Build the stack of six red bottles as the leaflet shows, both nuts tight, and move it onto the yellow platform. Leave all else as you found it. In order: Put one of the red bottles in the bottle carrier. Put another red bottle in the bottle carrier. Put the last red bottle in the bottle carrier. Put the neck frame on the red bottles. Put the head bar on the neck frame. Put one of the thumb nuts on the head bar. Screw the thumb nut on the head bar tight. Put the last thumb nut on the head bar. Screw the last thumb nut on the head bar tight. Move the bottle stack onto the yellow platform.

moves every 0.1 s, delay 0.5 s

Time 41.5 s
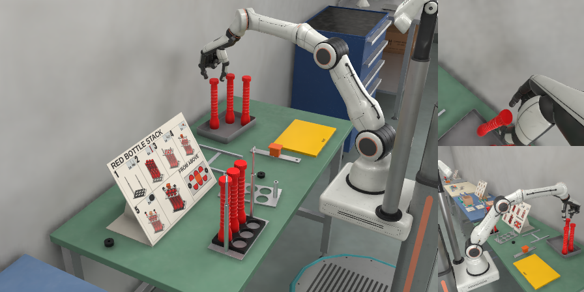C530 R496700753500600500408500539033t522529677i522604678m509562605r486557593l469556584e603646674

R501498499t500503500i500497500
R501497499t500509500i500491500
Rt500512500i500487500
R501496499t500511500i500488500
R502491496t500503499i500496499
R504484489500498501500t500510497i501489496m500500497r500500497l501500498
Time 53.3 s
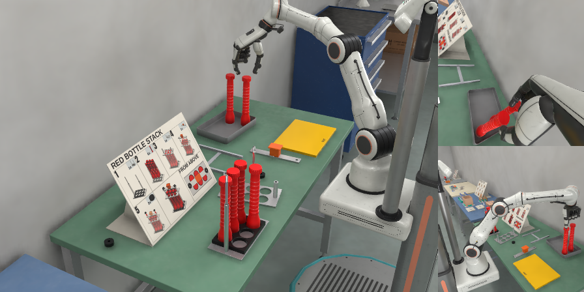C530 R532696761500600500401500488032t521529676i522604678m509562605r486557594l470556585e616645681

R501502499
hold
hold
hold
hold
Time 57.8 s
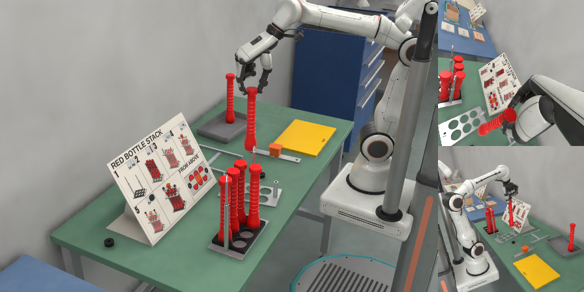C530 R530666636500600502403501476016t521540676i523593677m509564589r485560580l469559572e660628632

R510504447498498500500
R510506447
R509508447
R508509446
R504514447
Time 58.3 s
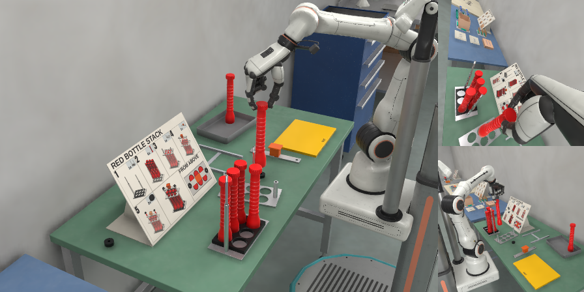C530 R537667606500600502404500473016t522541676i522593678m509564589r486561579l469559572e665629640

R498519451
R488525458
R478529469
R470531485
R467530499
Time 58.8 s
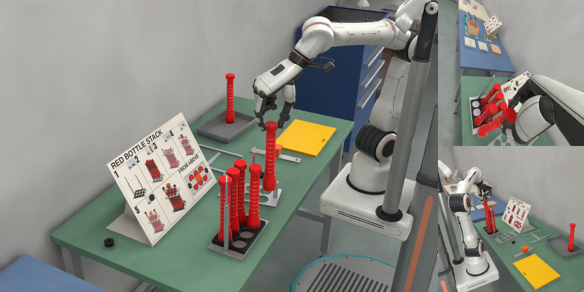C530 R542670576500600501404500472016t522541676i522594678m509564589r486561579l469559572e658628644

R470526507
R477520508
R486513507
R493509505
R497504504
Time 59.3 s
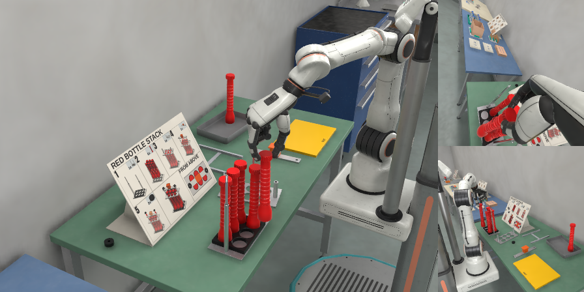C530 R534684556500600501404501471016t522541676i522594678m509564589r486561579l469559572e644627635

hold
R500499502t501519495i503479494
hold
hold
hold
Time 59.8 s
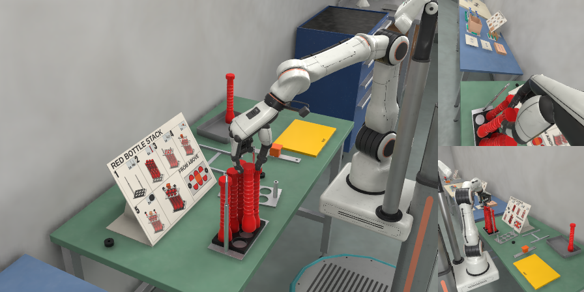C530 R524694558501600500404501471016t522541676i522594678m509564589r486561579l469559572e639627632

R501499502
R500499503
hold
hold
hold
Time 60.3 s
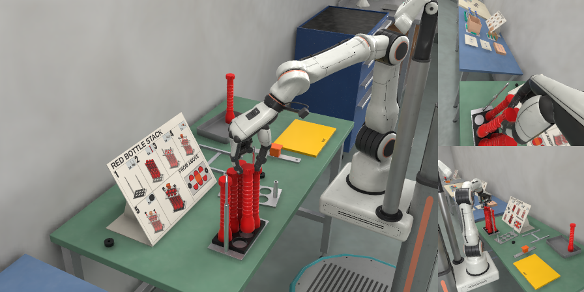C530 R523695558500600500404500471016t522541676i522593678m509564589r486561579l469559572e639627632

hold
hold
hold
R503505500501500501500
R504511499501500502500
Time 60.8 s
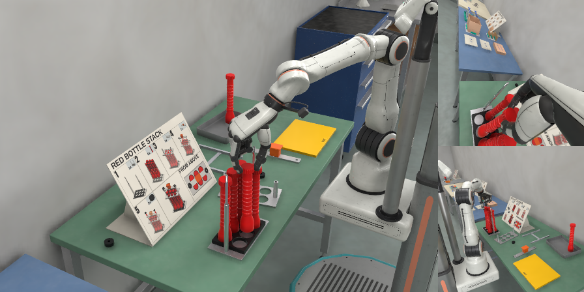C530 R523695559500600500404500471016t522541676i522593678m509564589r486561579l469559572e639627632

R503514500500500502500
R502515500
R501512500
R500507500
R500503501t500519495
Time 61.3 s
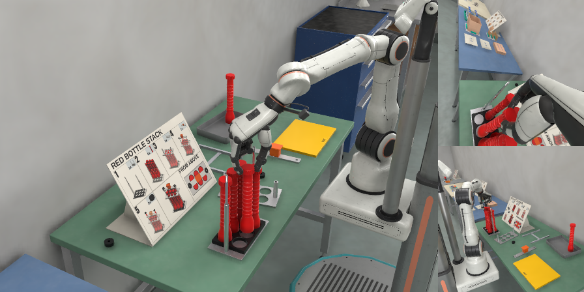C530 R523696559499600501404499471016t522541676i522593678m509564589r486561579l469559572e639627632

hold
hold
Rt500510498i501490498
R501500501t501500500i500499500
Rt501499500i500501500
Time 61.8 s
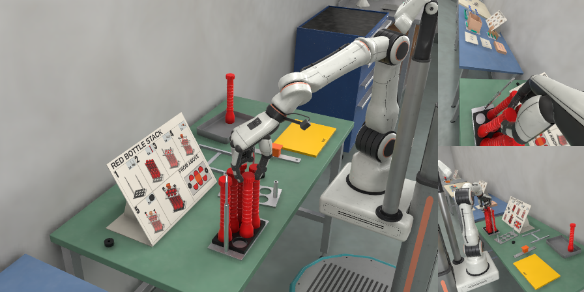C530 R524702558498600501404498471016t522541676i522593678m509564589r486561579l469559572e639627632

R501498501t500499500i500501500
R501492502t500498500i500502500
R500483504t500498500i500502500
R499470513t500491500i500509500m500499506r500498505l500498505
R498462523500502500500i500507500m500499508
R498465536500504500500m500499508r500498510l501498508
R497474545500505499500m499500508r500498507l501499506
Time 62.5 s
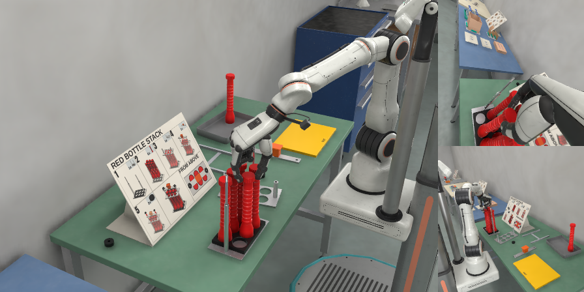C530 R524702558498600501404498471019t522539676i522595678m509564589r486561579l469559572e639627632

R496481550500507499500m499499508r500500505l500500504
R496487552501508500500r500500503l500500502
R496492554501509500500m500500503r500500503l500500502
R496495555501510500500m500500502
R496498555501510500500r500499502l501500502
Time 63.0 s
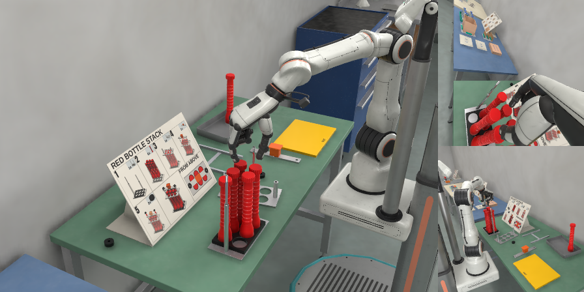C530 R523688567497600500403498474031t522530676i522603678m509563597r486559585l469557577e644627635

R496499556501511499500l501499501
R496499556502511499500l501499501
R497499555502512500500
R498500554501512500500
R498501555501512500500
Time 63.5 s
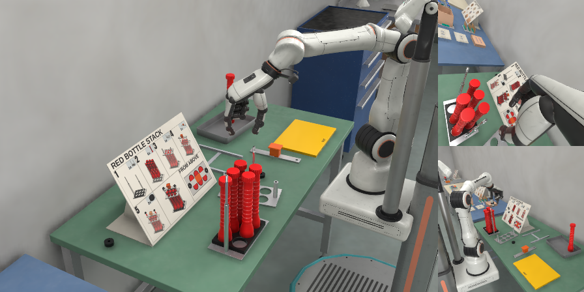C530 R521681595498600500401498489032t522529676i522604678m509562604r486558593l469556583e652627638

R498502556502513500500
R498501556502513500500
R498500555501513499500
R498501555501513499500
R498503555502513500500
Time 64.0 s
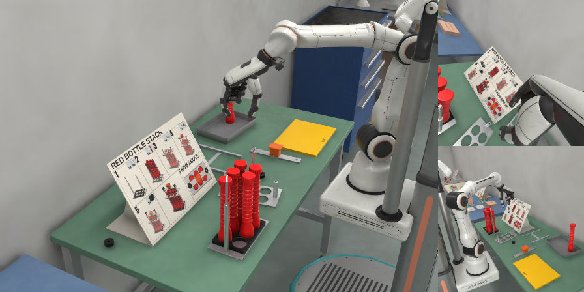C530 R519680622498600500400498508032t522529676i522604678m509561605r486557594l470555584e656628636

R499503555502513500500
R501505554501513500500
R501506554501513500500
R500507554502512500500
R499507554502512500500
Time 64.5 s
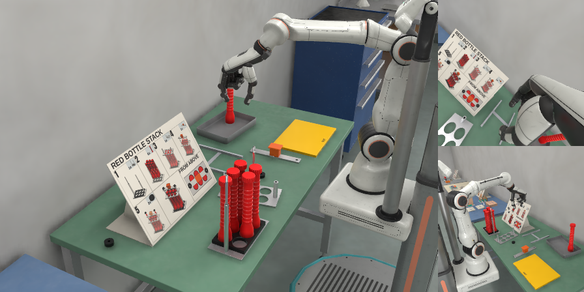C530 R517681654499600499405500533032t522529676i522604678m509561605r486557594l470555584e652627634

R498507555501512500500
R498506555501511500500
R499507555502511500500
R499507555502511500500
R498507554501510500500
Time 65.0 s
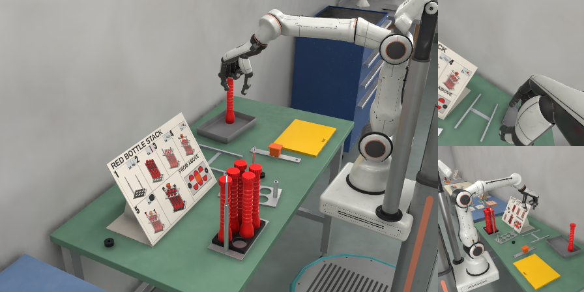C530 R517684683499600499415500553032t522529676i522604678m509561605r486557594l470555584e645627635

R498506554501509500500
R499506554501508500500
R500506553502507501500
R500507554502505501500
R499507553501504500500
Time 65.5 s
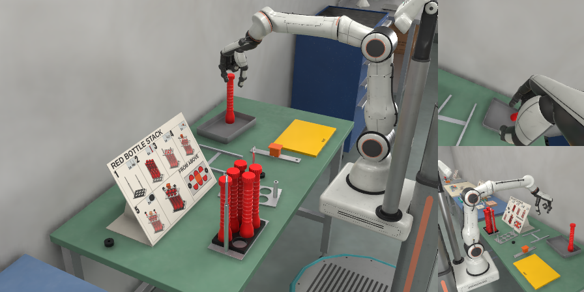C530 R516687713500600500428500570032t522529676i522604678m509561605r486557594l470555584e632628641

R499507549
R499507544
R500506536502500501500
R501505528
R501504518
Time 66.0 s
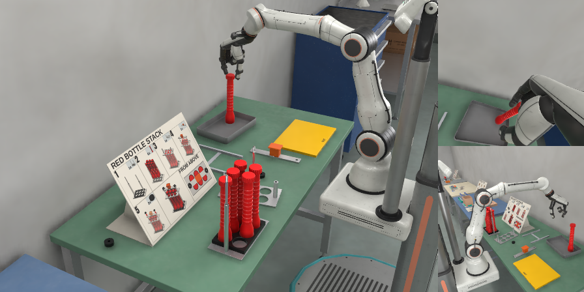C530 R515690739500600499438501578032t522529676i522604678m509561605r486557594l470555584e620632655

R500503511
R500501504
hold
hold
hold
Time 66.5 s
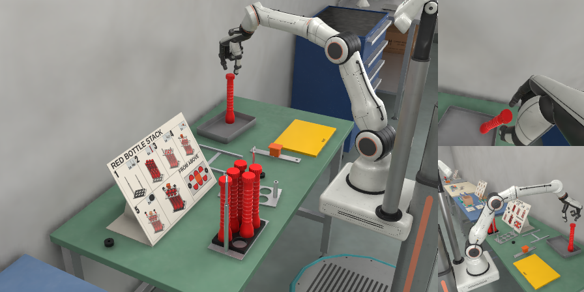C530 R514694763501600499439501580032t522529676i522604678m509561605r486557594l470555584e611640668

hold
hold
hold
R501499498
hold
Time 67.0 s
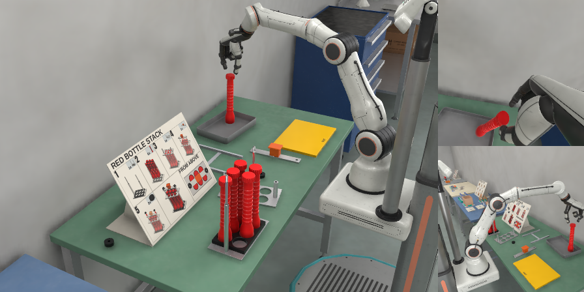C530 R514695767500600500440500580032t522529676i522604678m509561605r486557594l470555584e610641669

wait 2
R500506500
R500512500
R500516500
R501516500
R501512500500500501500
R501507500
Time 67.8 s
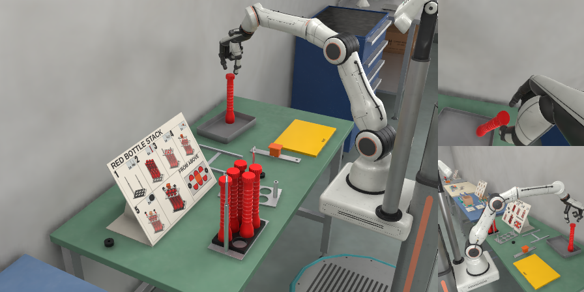C530 R514695767500600500440500580032t522529676i522604678m509561605r486557594l470555584e610640669

R501502500
hold
hold
R501499499
Rt500502500i500497500
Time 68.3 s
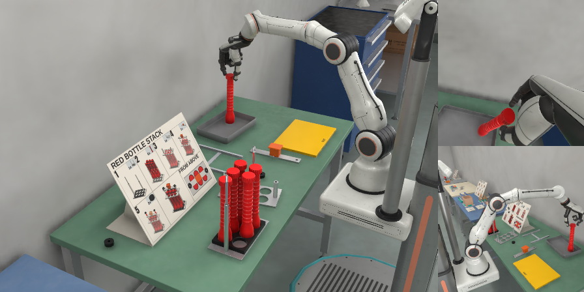C530 R514703767500600500440500580032t522529676i522604678m509561605r486557594l470555584e610640669

R501498499t500508500i500492500
R501498500t500511500i500488500
R501497500t500511500i500488500
R501496499t500501500i500497499
R501490497t501507498i501491497m500500497r500501498l500501498
R502482493t501516495i502483494m500499495r500500496l501500496
R504472481t502522494i503480494m500500495r500500496l501501496
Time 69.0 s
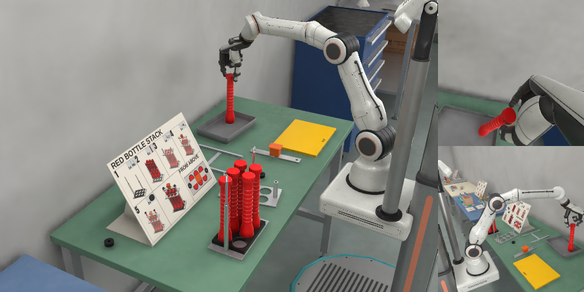C530 R514704767500600500440500580028t522532676i522601678m509561605r486557594l470555584e610640669

R506467467500501500500t501520495i502481495m500500495r500500496l501501496
R509470455t501520495i502480495m500500495r500500496l501501496
R512477449500501499500r500501496
R514483447500501499500m500500496r500501496l500500497
R515487447499501499500m500500496r500501496l500500497
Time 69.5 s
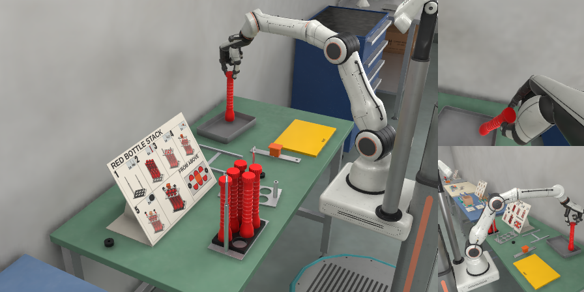C530 R514700766499600500440500580018t522538676i522593677m509561603r486557592l470556582e611640668

R516490446499502499500
R517492445m500501496r500501496l500501497
R518493445498501499500
R517495445498502499500
R515496445499502499500m500502498r499502498l500502499
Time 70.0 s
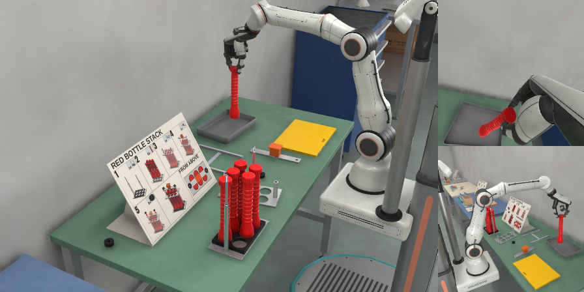C530 R519686743499600501441498581017t522539676i521593678m509561596r486558586l471557577e623631652

R513497446499502499500
R513497446498502498500
R512498446498502498500
R512499444498502499500
R512499444498502499500
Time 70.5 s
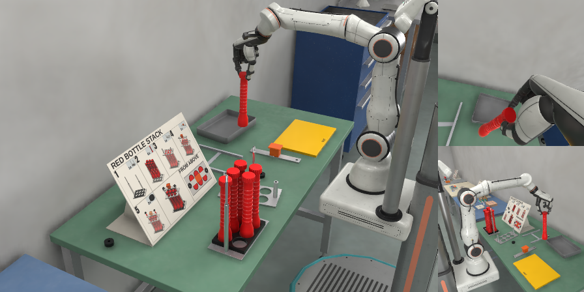C530 R528682713498600501444498583017t522539676i521593678m509562591r486559581l470558573e641627636

R511499444498502498500
R509499443498502498500
R508498443498502499500
R508497444498502499500
R508498444
